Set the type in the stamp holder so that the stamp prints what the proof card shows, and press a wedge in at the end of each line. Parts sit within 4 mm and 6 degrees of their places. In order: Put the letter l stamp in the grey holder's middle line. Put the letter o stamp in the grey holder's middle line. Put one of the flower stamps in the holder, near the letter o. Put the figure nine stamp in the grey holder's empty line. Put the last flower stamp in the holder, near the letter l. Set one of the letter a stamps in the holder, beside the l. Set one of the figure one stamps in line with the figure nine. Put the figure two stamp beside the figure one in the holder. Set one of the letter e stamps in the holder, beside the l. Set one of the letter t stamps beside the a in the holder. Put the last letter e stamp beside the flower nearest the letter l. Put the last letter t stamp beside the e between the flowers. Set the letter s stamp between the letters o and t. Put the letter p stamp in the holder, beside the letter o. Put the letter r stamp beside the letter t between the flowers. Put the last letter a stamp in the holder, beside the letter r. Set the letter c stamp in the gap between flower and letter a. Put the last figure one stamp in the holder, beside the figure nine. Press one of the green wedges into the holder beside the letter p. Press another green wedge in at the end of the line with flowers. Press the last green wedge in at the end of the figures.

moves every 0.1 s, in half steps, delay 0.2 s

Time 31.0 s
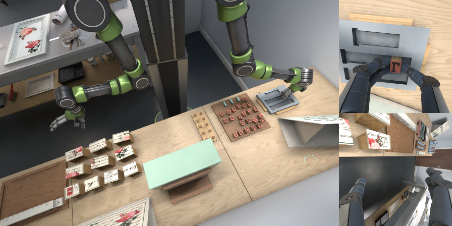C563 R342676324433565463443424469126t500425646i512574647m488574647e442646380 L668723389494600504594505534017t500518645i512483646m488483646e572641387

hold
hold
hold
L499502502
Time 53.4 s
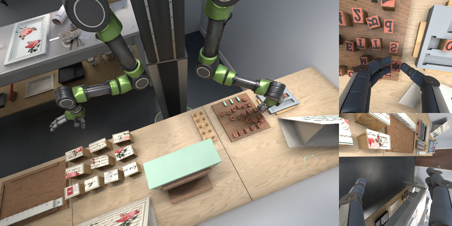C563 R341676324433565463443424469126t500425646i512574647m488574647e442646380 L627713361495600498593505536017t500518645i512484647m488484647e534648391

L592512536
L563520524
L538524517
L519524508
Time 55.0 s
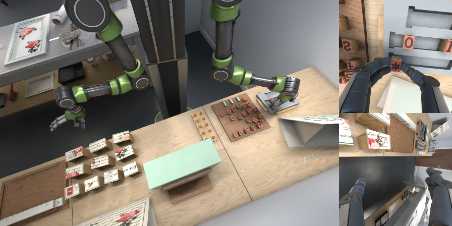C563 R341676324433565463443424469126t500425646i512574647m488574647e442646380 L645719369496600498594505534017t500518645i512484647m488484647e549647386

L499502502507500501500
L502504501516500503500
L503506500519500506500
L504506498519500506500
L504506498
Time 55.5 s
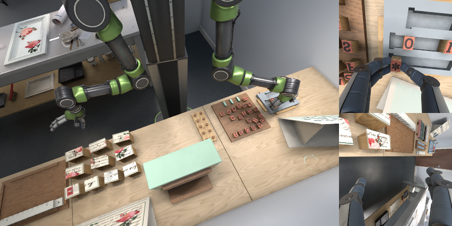C563 R341676324433565463443424469126t500425646i512574647m488574647e442646380 L645719369495600503594504534017t500518645i512484647m488484647e551647385

L501504498
L500504500
hold
L500500500500500500500
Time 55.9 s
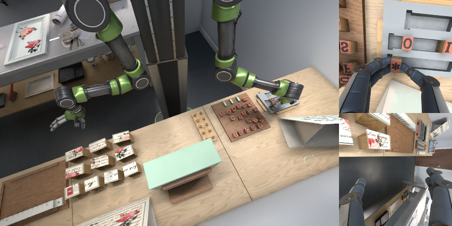C563 R342676324433565463443424469126t500425646i512574647m488574647e442646380 L646721369493599510594503535017t500518645i512484647m488484647e553646384

hold
L500502500498500499500
L499502502494500498500
L496506505490500497500
L495506506488500495500
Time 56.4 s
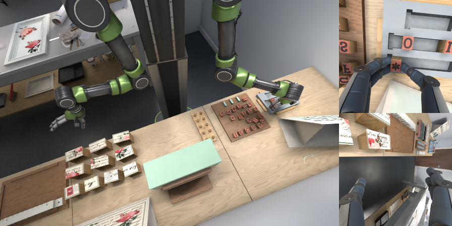C563 R341676324433565463443424469126t500425646i512574647m488574647e442646380 L646721368493599510594503534017t500518645i512484647m488484647e553646384

L496510507487500494500
L496510507488500495500
L498510506
L499506504496500499500
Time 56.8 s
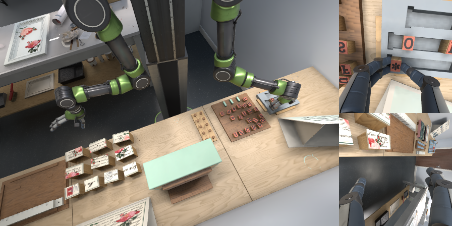C563 R341676324433565463443424469126t500425646i512574647m488574647e442646380 L646722369495600504594503534017t500518645i512484647m488484647e551647385

hold
hold
hold
Lt500494498i500505498m500505498
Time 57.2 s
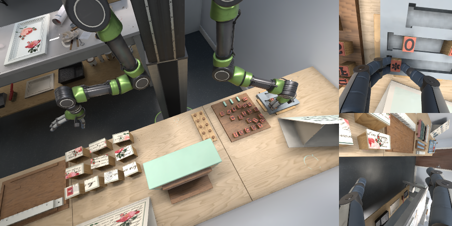C563 R341676324433565463443424469126t500425646i512574647m488574647e442646380 L646723369496600501594503534017t500518645i512484647m488484646e550647386

Lt500498499i500502499m500502499
Lt500501500i500499500m500499500
L499500502t500502500i500498500m500498500
Lt500503500i500497500m500497500
Lt500502500
Li500498500m500498500
Li500498500
Lm500499500
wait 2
L499490502
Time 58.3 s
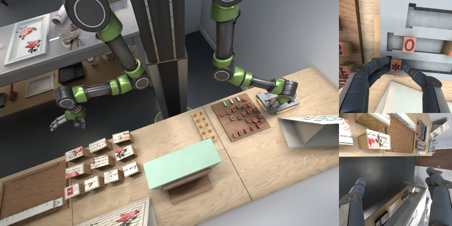C563 R341676324433565463443424469126t500425646i512574647m488574647e442646380 L645723369496600501594503534025t500522645i512479647m488479646e550647386

L499480502
L496468502
L494460500
L482464493
L469474481
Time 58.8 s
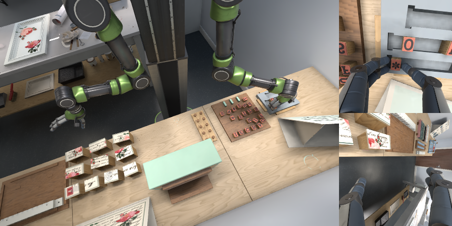C563 R341676324433565463443424469126t500425646i512574647m488574647e442646380 L645720369496600501594503534025t500522645i512479647m488479646e549647386

L443486468
L420492456497498500500
L397496445
L384496439
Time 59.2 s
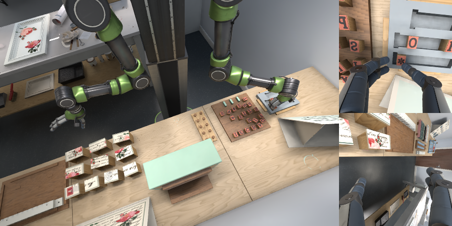C563 R341676324433565463443424469126t500425646i512574647m488574647e442646380 L638716365496600501594503534025t500522645i512479647m488479646e543648387

L375496437499498502500
L371496438499496502500
L370498443
L368500449
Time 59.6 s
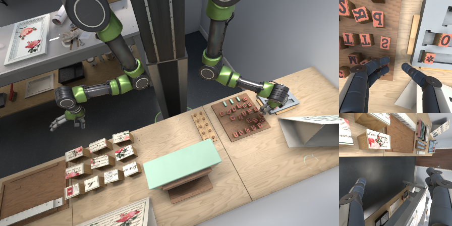C563 R341676324433565463443424469126t500425646i512574647m488574647e442646380 L619716355497600500593503536025t500522645i512479647m488479646e532647393

L366502455497498500500
L363502458497496500500
L364504466
L366502479
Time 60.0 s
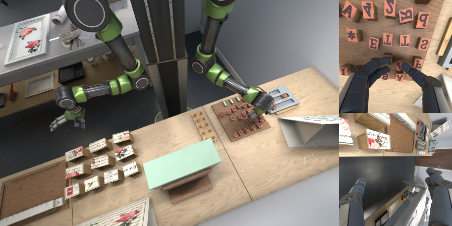C563 R341676324433565463443424469126t500425646i512574647m488574647e442646380 L598716346497600499593503537025t500522645i512479647m488479646e525646403

L370502511497498503500
L379502541
L391504570
L405504582
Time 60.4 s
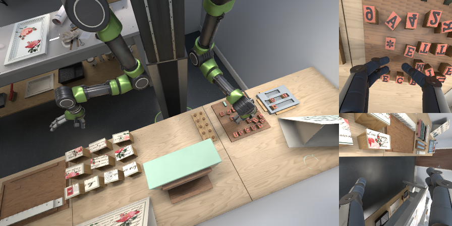C563 R341676324433565463443424469126t500425646i512574647m488574647e442646380 L580716344498600499592503538025t500522645i512479647m488479646e524643415

L424506577
L444506560499498502500
L466508540
L482508521
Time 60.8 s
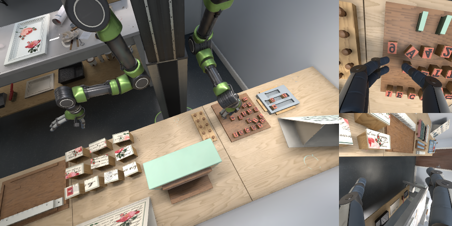C563 R341676324433565463443424469126t500425646i512574647m488574647e442646380 L564717357497600498592504539025t500522645i512479647m488479646e524637431

hold
hold
hold
hold
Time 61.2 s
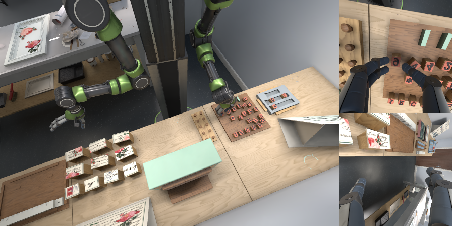C563 R341676324433565463443424469126t500425646i512574647m488574647e442646380 L561718360497600498592504539025t500522645i512479647m488479646e525636434

L502508501502500501500
L502516501
L500524500
L500528500502500501500
L500526500
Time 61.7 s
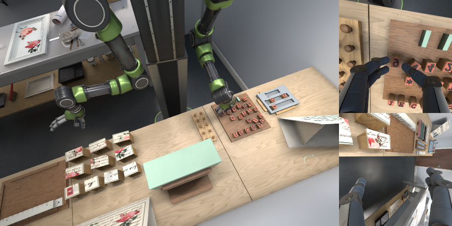C563 R341676324433565463443424469126t500425646i512574647m488574647e442646380 L561719360496600498592504539025t500522645i512479647m488479646e525636433

L500522500
L500514500
hold
hold
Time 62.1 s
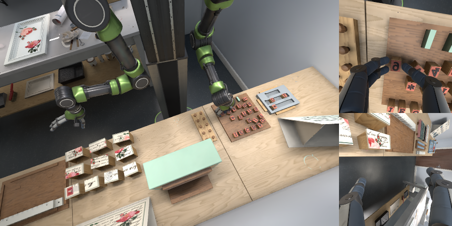C563 R341676324433565463443424469126t500425646i512574647m488574647e442646380 L561724360496600499592504539025t500522645i512479647m488479646e525637432

hold
Lt500497500i500504500m500504500
Lt500496500i500505500m500505500
Li500505500
L502500501t500499500i500505500m500505500
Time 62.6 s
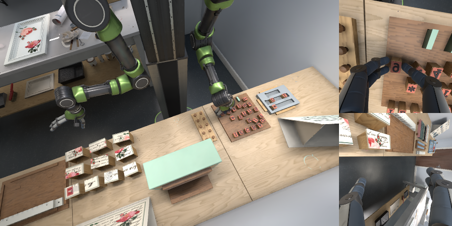C563 R341676324433565463443424469126t500425646i512574647m488574647e442646380 L561724360496600499592504539022t500520645i512480647m488481646e525637431

Li500502499m500501499
Lt500495498i500503498m500503498
Lt500491497i500505498m500505498
hold
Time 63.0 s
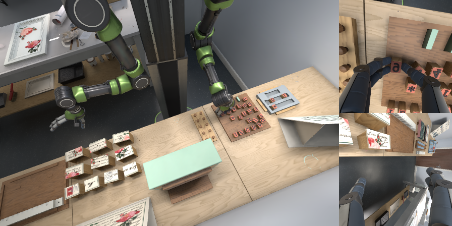C563 R341676324433565463443424469126t500425646i512574647m488574647e442646380 L561724360496600499592504539018t500519645i512483646m488483646e525637431

hold
Li500506498m500506498
hold
hold
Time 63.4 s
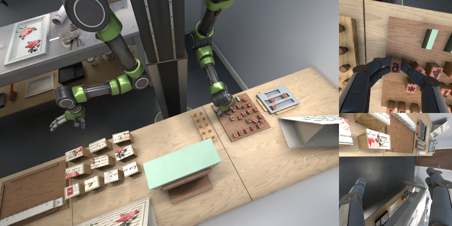C563 R341676324433565463443424469126t500425646i512574647m488574647e442646380 L561724360496600499592504539017t500518645i512483646m488483646e525637431

hold
hold
L501500498
hold
hold
L502500501
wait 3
L500488500
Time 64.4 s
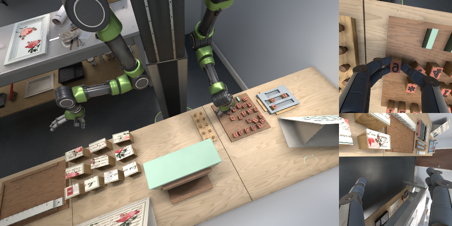C563 R341676324433565463443424469126t500425646i512574647m488574647e442646380 L562724360496600499592504539017t500518645i512483646m488483646e525637431

L500476503
L500460503
L502450504
L504450498
L508458491
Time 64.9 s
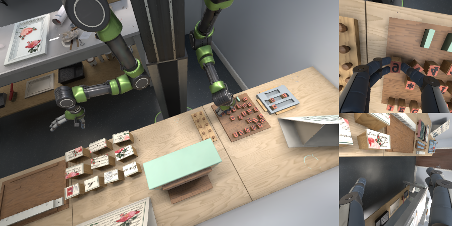C563 R341676324433565463443424469126t500425646i512574647m488574647e442646380 L562719360496600499592504539017t500518645i512483646m488483646e525636433

L519472474
L535484456
L556496434
L573502420
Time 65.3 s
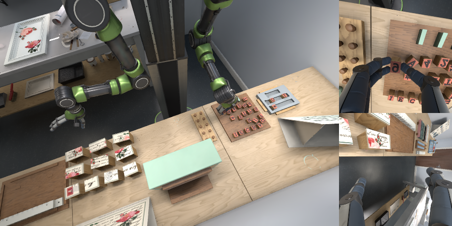C563 R341676324433565463443424469126t500425646i512574647m488574647e442646380 L563714358496600499592505539017t500518645i512483646m488483646e524637430

L590504411500502500500
L601502418
L614500452
L622498495501502498500
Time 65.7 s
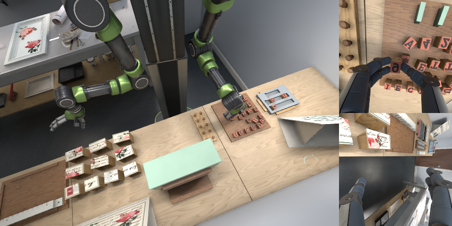C563 R341676324433565463443424469126t500425646i512574647m488574647e442646380 L575714346495600499592505539017t500518645i512483646m488483646e525644414

L624496536
L623496562500504497500
L617496578
L614498586
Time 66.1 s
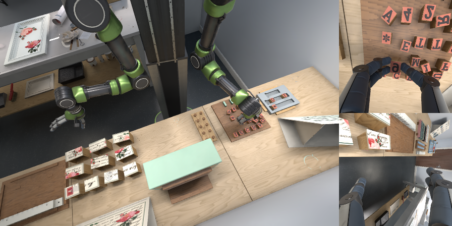C563 R341676324433565463443424469126t500425646i512574647m488574647e442646380 L594714344495600499592505538017t500518645i512483646m488483646e525646403

L608498592500502497500
L603500595
L600500598501502498500
L597502603501502498500
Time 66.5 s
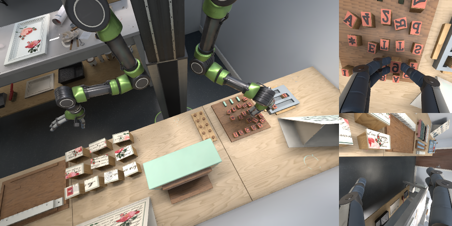C563 R341676324433565463443424469126t500425646i512574647m488574647e442646380 L612714357495600498593505536017t500518645i512483646m488483646e526647396

L597498605
L593498610501502498500
L590498610501504498500
L584502608
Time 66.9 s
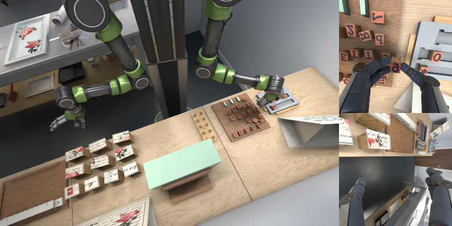C563 R341676324433565463443424469126t500425646i512574647m488574647e442646380 L627714373495600498593505536017t500518645i512483646m488483646e533648391

L573508596
L559516579
L540524555
L523528535
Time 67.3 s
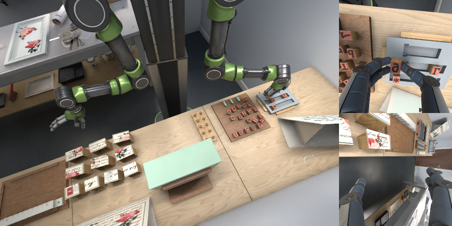C563 R341676324433565463443424469126t500425646i512574647m488574647e442646380 L642715391495600499594505534017t500518645i512483646m488483646e542648389

L511526517
L505520510
L503512503
hold
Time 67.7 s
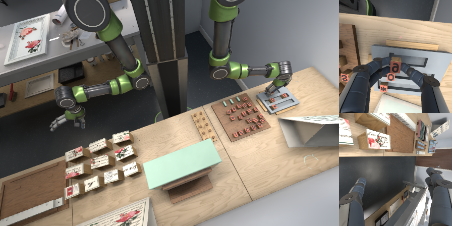C563 R341676324433565463443424469126t500425646i512574647m488574647e442646380 L645719395495600499594505534017t500518645i512483646m488483646e546647389

hold
hold
hold
hold
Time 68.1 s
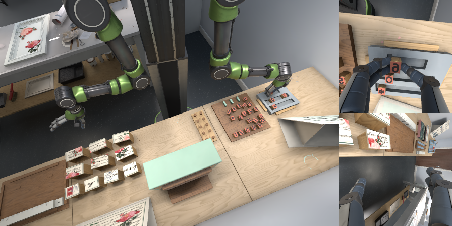C563 R341676324433565463443424469126t500425646i512574647m488574647e442646380 L645720395495600499594505534017t500518645i512483646m488483646e547647389

hold
L496498502
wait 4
L500500500504502501500
L501500498512502505500
L503502497518502507500
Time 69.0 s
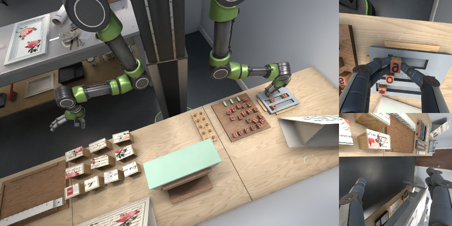C563 R341676324433565463443424469126t500425646i512574647m488574647e442646380 L645720395495600499594505534017t500518645i512483646m488483646e546647389

L504502495519500506500
L501502496515500504500
L500504497
hold
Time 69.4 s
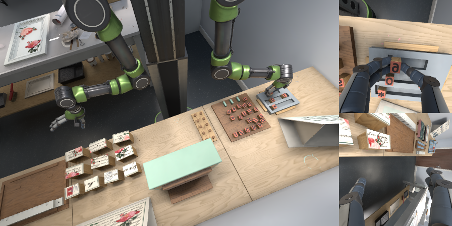C563 R341676324433565463443424469126t500425646i512574647m488574647e442646380 L645720395492599509594504534017t500518645i512483646m488483646e549647389

L500502500502500501500
hold
L501500498
L500502497498500499500
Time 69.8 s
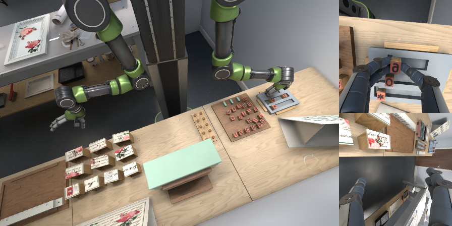C563 R341676324433565463443424469126t500425646i512574647m488574647e442646380 L645721394491599510594505534017t500518645i512483646m488483646e549647389

L500504500496500499500
L497506503491500498500
L498506506488500495500
L498508506487500494500
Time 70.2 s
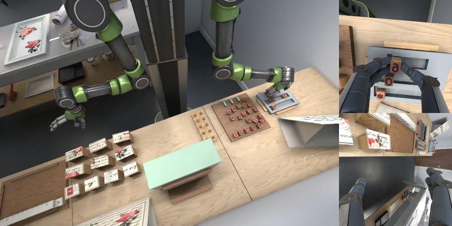C563 R341676324433565463443424469126t500425646i512574647m488574647e442646380 L646721394492599509594505534017t500518645i512483646m488483646e549647389

L498508506487500494500
L498508506490500497500
hold
hold
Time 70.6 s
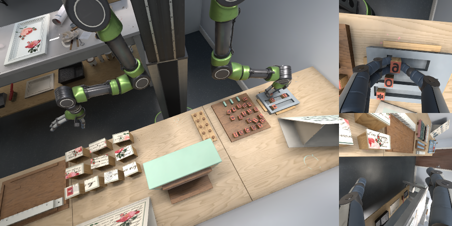C563 R341676324433565463443424469126t500425646i512574647m488574647e442646380 L645723395494600502594505533017t500518645i512483646m488483646e548647389

hold
L497500500
hold
hold
hold
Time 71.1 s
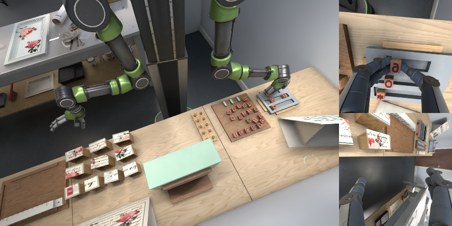C563 R341676324433565463443424469126t500425646i512574647m488574647e442646380 L645723395495600501594505533017t500518645i512483646m488483646e547647389

L499500502
L500502503t500495499i500505499m500505499
Lt500498500i500502500m500502500
Lt500501500i500499500m500499500
Lt500502500i500498500m500498500
